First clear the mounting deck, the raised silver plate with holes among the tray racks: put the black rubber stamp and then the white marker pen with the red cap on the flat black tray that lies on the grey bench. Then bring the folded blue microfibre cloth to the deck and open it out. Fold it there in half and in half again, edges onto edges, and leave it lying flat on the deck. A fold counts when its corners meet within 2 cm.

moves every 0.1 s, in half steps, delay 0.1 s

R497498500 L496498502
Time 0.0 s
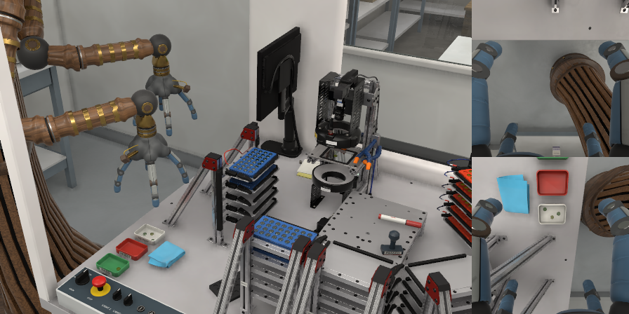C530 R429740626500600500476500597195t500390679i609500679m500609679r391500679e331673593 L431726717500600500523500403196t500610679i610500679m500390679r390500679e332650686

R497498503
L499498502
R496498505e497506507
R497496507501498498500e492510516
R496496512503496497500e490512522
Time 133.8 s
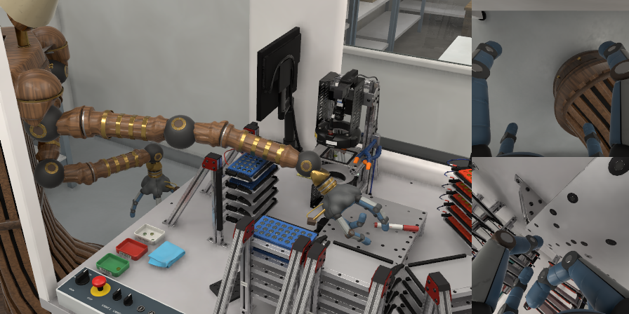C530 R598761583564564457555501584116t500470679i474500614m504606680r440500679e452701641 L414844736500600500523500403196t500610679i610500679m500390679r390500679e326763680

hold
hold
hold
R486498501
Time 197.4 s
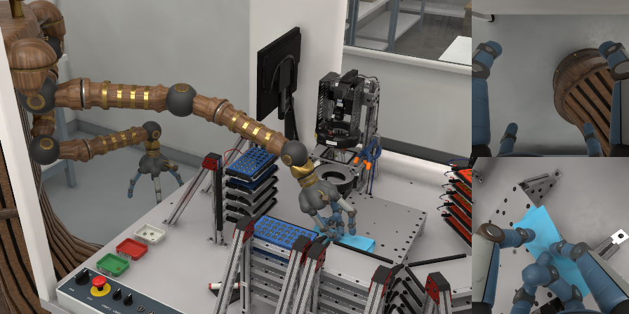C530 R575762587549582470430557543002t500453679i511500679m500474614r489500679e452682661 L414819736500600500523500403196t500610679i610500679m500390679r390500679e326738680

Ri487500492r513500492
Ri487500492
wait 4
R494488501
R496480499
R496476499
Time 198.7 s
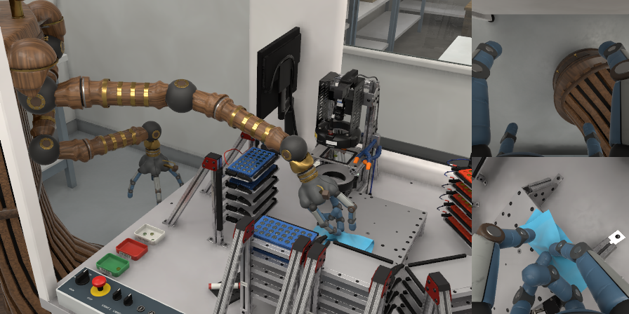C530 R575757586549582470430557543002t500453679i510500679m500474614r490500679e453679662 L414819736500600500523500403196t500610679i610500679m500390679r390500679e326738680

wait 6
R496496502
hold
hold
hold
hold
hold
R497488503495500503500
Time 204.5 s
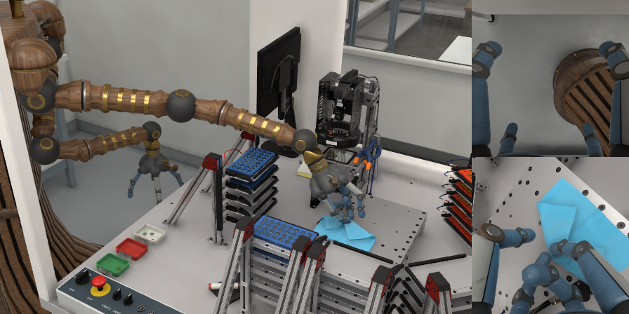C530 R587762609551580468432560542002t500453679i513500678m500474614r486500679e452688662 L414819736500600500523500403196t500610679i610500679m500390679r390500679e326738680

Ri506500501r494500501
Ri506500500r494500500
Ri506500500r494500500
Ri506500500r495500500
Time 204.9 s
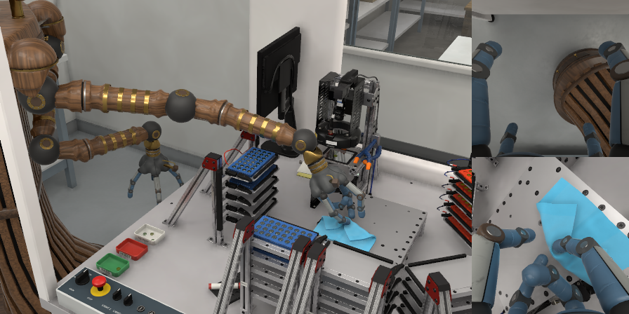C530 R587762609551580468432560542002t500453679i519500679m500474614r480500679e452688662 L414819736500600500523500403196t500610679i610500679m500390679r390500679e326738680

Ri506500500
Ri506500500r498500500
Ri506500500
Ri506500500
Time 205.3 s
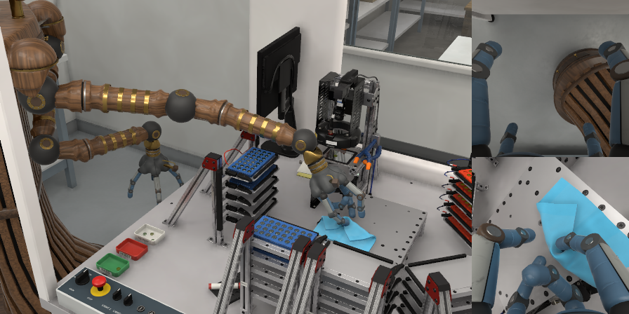C530 R587762609551580468432560542002t500453679i527500679m500474614r475500679e452688662 L414819736500600500523500403196t500610679i610500679m500390679r390500679e326738680

Ri506500499
Ri506500499
R493496502i507500500
Ri509500501
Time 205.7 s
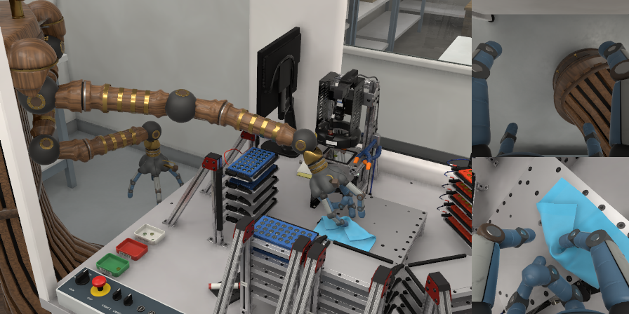C530 R587762609551580468432560542002t500453679i534500678m500474614r475500679e452688662 L414819736500600500523500403196t500610679i610500679m500390679r390500679e326738680

hold
hold
Ri502500500
hold
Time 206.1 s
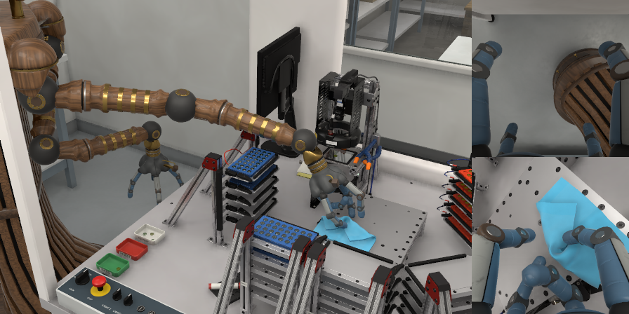C530 R586762609551580468432560542002t500453679i541500679m500474614r475500679e452687662 L414819736500600500523500403196t500610679i610500679m500390679r390500679e326738680

R494486501
R493468499502500501500
R489458491500500503500
R482462478501500506500
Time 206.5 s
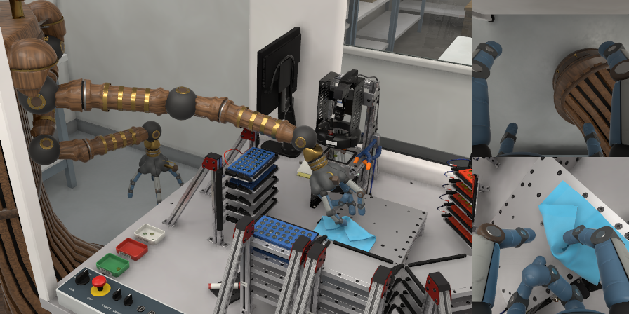C530 R586758608551580469432559542002t500453679i542500679m500474614r475500679e452686663 L414819736500600500523500403196t500610679i610500679m500390679r390500679e326738680

R473474463501500508500
R469484452500500510500
R469494452498500509500
R472496459499500507500
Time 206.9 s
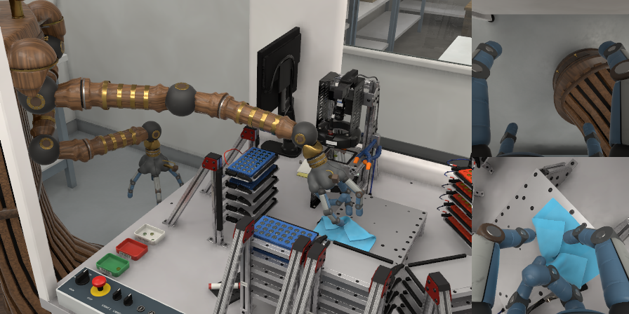C530 R581754599545583469428555542002t500453679i542500679m500474614r475500679e452681660 L414819736500600500523500403196t500610679i610500679m500390679r390500679e326738680

R480496474
R489494491
R494496501499500502500
hold
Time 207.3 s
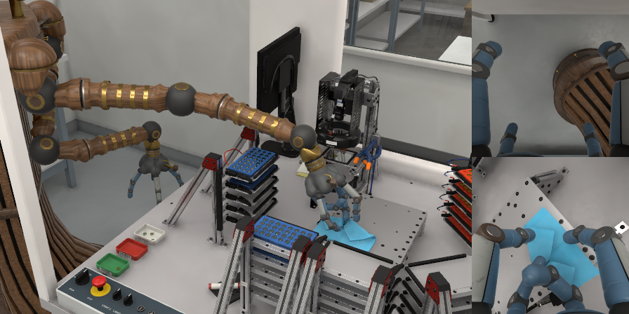C530 R578754594543585469427553542002t500453679i542500679m500474614r475500679e453680659 L414819736500600500523500403196t500610679i610500679m500390679r390500679e326738680

hold
hold
Ri494500501r506500500
hold
Ri494500501r506500500
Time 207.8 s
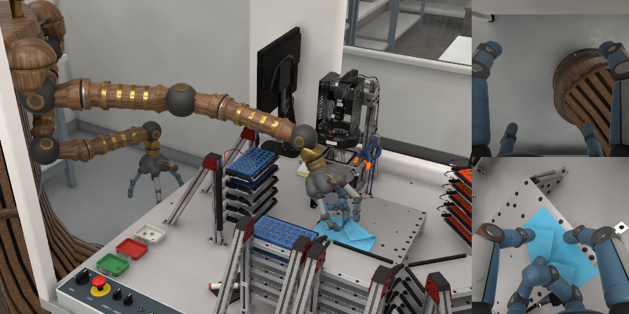C530 R578754594543585468426553542002t500453679i541500679m500474614r476500679e453681658 L414819736500600500523500403196t500610679i610500679m500390679r390500679e326738680

Ri494500501r506500500
Ri494500501r506500500
Ri494500501r506500499
Ri494500500
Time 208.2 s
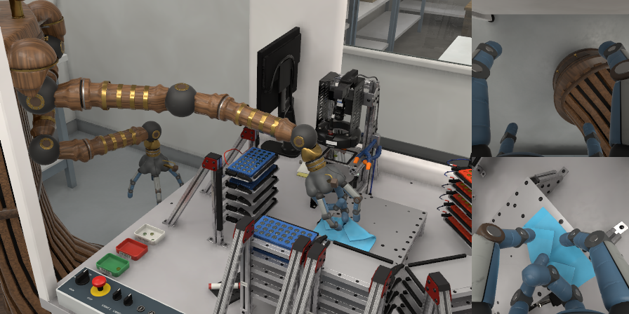C530 R579754594543585468426553542002t500453679i534500681m500474614r484500680e453681658 L414819736500600500523500403196t500610679i610500679m500390679r390500679e326738680

Ri494500500
Ri494500500
Ri494500500
Ri494500500
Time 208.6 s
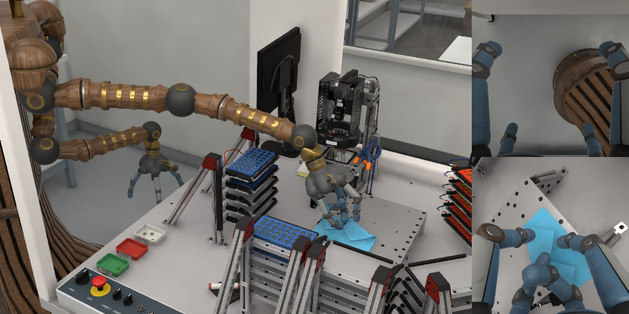C530 R579754594543585468426553542002t500453679i527500681m500474614r487500679e453681658 L414819736500600500523500403196t500610679i610500679m500390679r390500679e326738680

Ri494500500
R493496502501500498500i493500499
R492502501505500497500i491500498
R491510498511500493500i493500498
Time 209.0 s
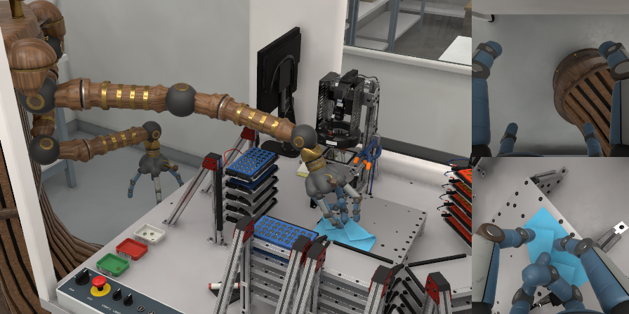C530 R578754594543585469426553542002t500453679i519500681m500474614r487500679e453680658 L414819736500600500523500403196t500610679i610500679m500390679r390500679e326738680

R488516496512500492500
R488518496512500492500i498500499
R490518500509500495500
R491518498505500497500
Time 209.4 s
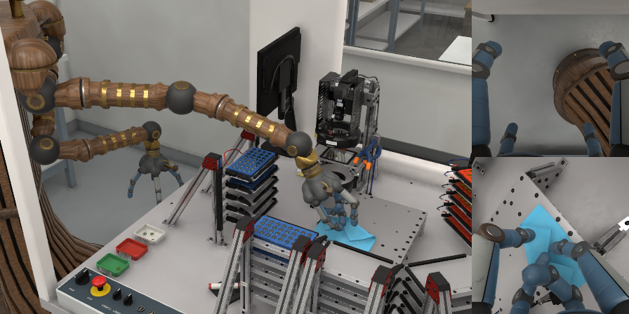C530 R577758594547585476429553547002t500453679i513500679m500474614r488500679e453679660 L414819736500600500523500403196t500610679i610500679m500390679r390500679e326738680

R494520501
R496518502
R496514499
R494510495
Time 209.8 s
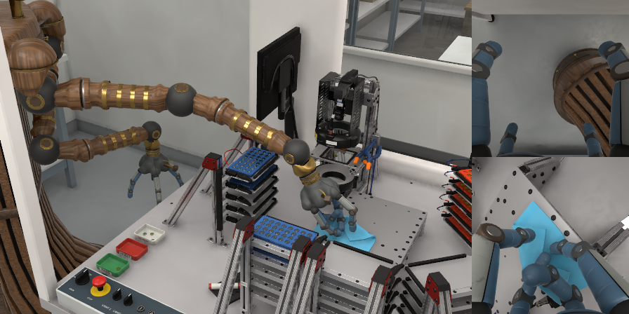C530 R577763593548585478430553548002t500453679i512500679m500474614r488500679e453681659 L414819736500600500523500403196t500610679i610500679m500390679r390500679e326738680

R491504485
R487500474
R486498470
R489498473
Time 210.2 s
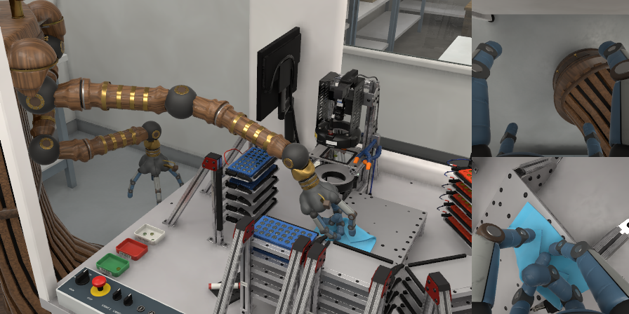C530 R576765590549585478430553548002t500453679i510499678m500474614r488500679e453682657 L414819736500600500523500403196t500610679i610500679m500390679r390500679e326738680

R493498487
R494498498
hold
R497498503
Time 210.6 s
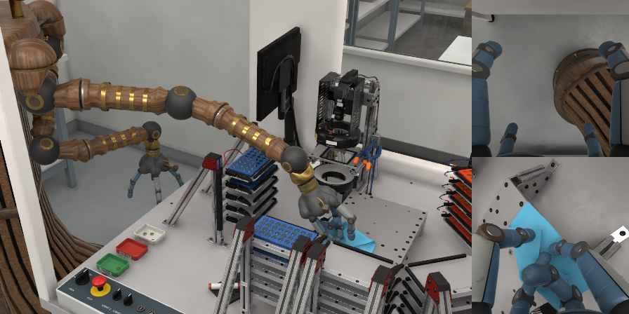C530 R574765586549585478430553548002t500453679i510499678m500474614r488500679e453682655 L414819736500600500523500403196t500610679i610500679m500390679r390500679e326738680

hold
Rr494500501
hold
Rr494500501
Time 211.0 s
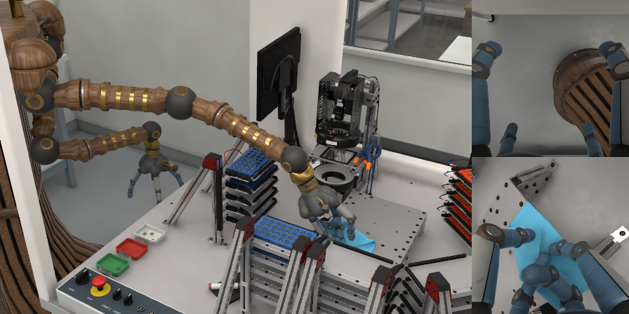C530 R574765586549585478430553548002t500453679i510499678m500474614r486500679e453682655 L414819736500600500523500403196t500610679i610500679m500390679r390500679e326738680

Rr491500502
Rr491500503
Rr490500503
Rr489501503
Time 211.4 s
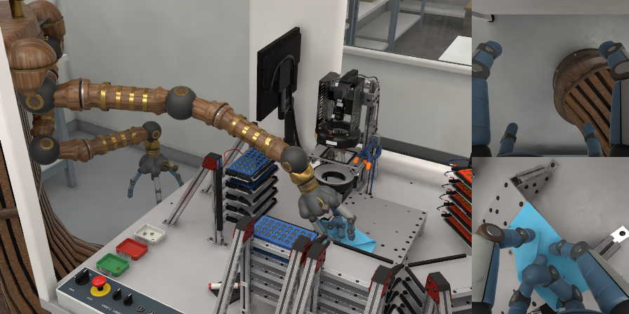C530 R574765586549585478430553548002t500453679i510499678m500474614r479499680e453682655 L414819736500600500523500403196t500610679i610500679m500390679r390500679e326738680

Rr490501503
Rr489501503
Rr489501503
Rr489501502
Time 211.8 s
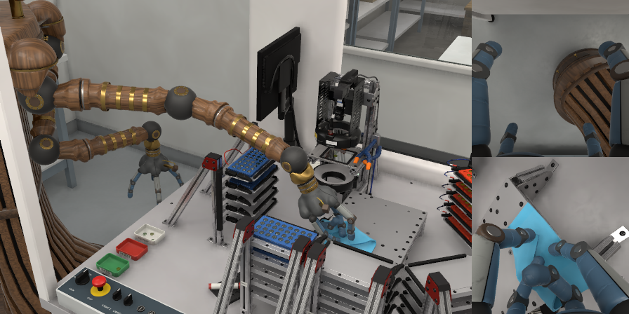C530 R574765586549585478430553548002t500453679i510499678m500474614r471499682e453682655 L414819736500600500523500403196t500610679i610500679m500390679r390500679e326738680

Rr489501502
Rr488501502
Rr487501503
Rr487501503
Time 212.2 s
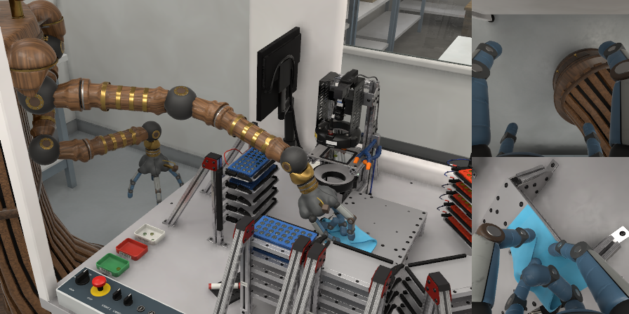C530 R574765586549585478430553548002t500453679i509499677m500474614r463499683e453682655 L414819736500600500523500403196t500610679i610500679m500390679r390500679e326738680

Rr487501502
Rr488501502
Rr489502501
Rr489502501
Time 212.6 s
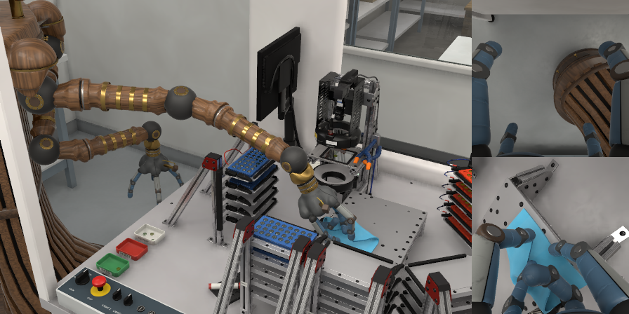C530 R574765586549585478430553548002t500453679i510499678m500474614r452498685e453682655 L414819736500600500523500403196t500610679i610500679m500390679r390500679e326738680

Rr489502501
Rr489502500
Ri502500501r489502500
Rr489502500
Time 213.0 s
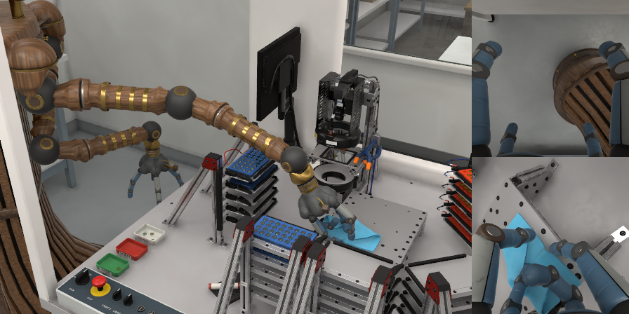C530 R574765586549585478430553548002t500453679i511500678m500474614r441499685e453682655 L414819736500600500523500403196t500610679i610500679m500390679r390500679e326738680

Ri504501502r489501499
Rr490501499
Ri505502503r490501499
Ri506502503r489500499
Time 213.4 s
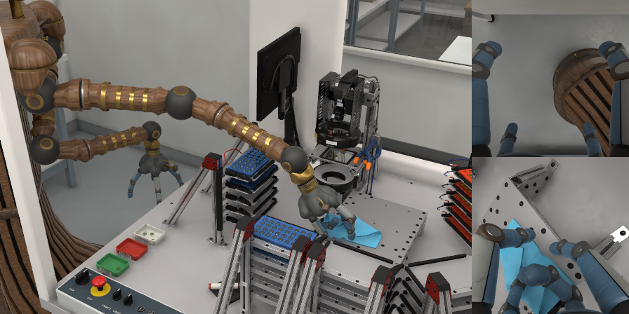C530 R575765586549585478430553548002t500453679i512500679m500474614r428500685e453682655 L414819736500600500523500403196t500610679i610500679m500390679r390500679e326738680

Ri506503503r489500498
Rr490500498
Rr491500498
Ri506504502r490500497
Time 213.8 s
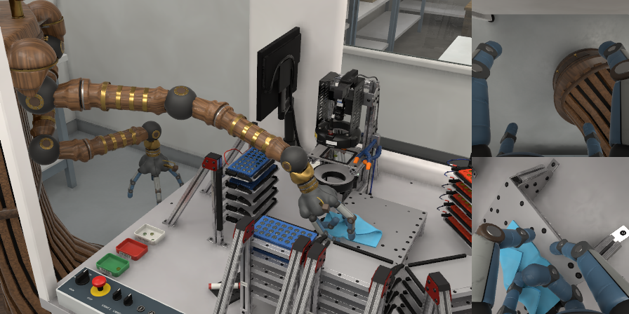C530 R575765586549585478430553548002t500453679i512500679m500474614r416500683e453682655 L414819736500600500523500403196t500610679i610500679m500390679r390500679e326738680

Rr490500497
Rr491500497
Ri504504502
Ri504503503
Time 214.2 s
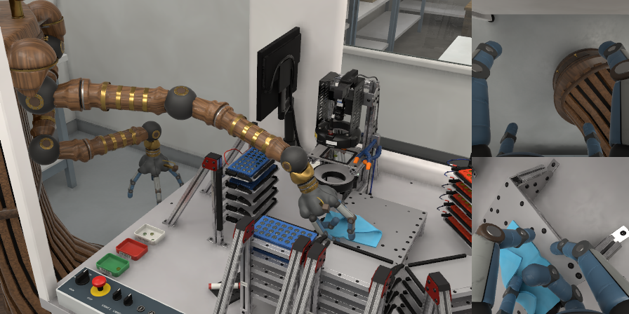C530 R575765586549585478430553548002t500453679i513500679m500474614r404500679e453682655 L414819736500600500523500403196t500610679i610500679m500390679r390500679e326738680

Ri502503502
Ri501503502
Ri502502502
hold
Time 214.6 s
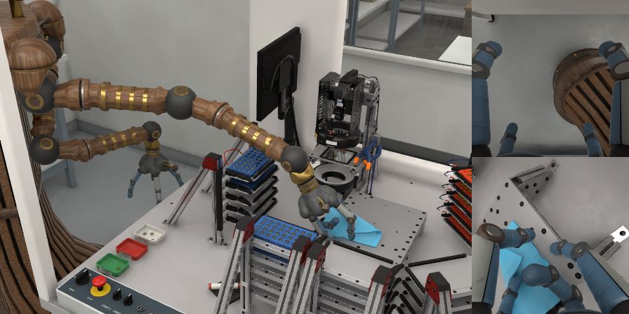C530 R574765586549585478430553548002t500453679i512500679m500474614r403500679e453682655 L414819736500600500523500403196t500610679i610500679m500390679r390500679e326738680

Ri503502501
Ri504502501
Ri506501501
Ri506501501
Ri506501501
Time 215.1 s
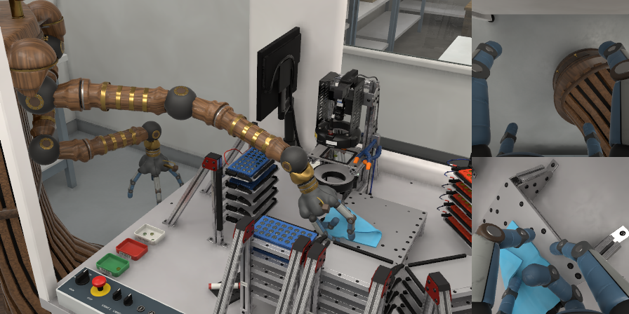C530 R575765586549585478430553548002t500453679i512500678m500474614r403500679e453682655 L414819736500600500523500403196t500610679i610500679m500390679r390500679e326738680

R496498502497500500500
R496496502494500501500i503502503
R496494502492500501500i497502501
R496494502492502501500i494502499
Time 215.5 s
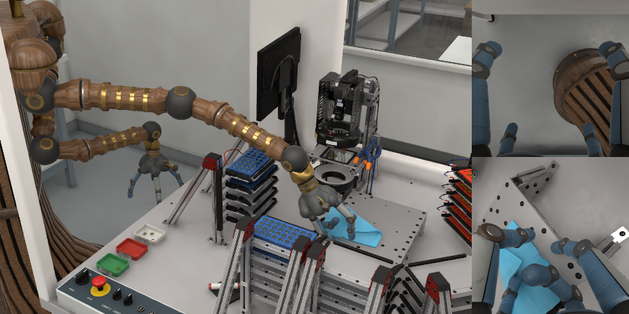C530 R575765586548584476430554546002t500453679i514500679m500474614r403500679e453682656 L414819736500600500523500403196t500610679i610500679m500390679r390500679e326738680

R496496502492502501500i494501499
R497494503490500502500i497499499
R496494499i501499500
R492494494496500502500i503499501
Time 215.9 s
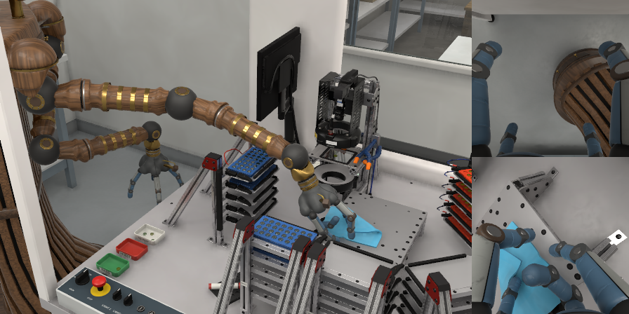C530 R575765586547583470429555543002t500453679i509501678m500474614r403500679e452684658 L414819736500600500523500403196t500610679i610500679m500390679r390500679e326738680

R484496482497500500500i503499501
R479496472
R475496467
R475496467
